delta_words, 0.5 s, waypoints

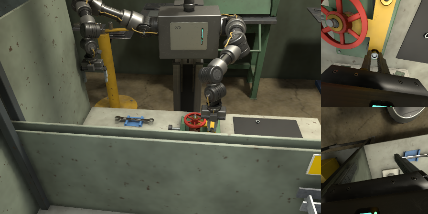R -398 815 1362, 0 100 0, 100 0 -7, 110. L 209 901 1017, 0 100 0, 98 0 -17, 18. Camera 1019, -2 60 80, 100 4 0

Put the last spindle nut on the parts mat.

R right 0 L right 1 down 1 ccw 11 open 13
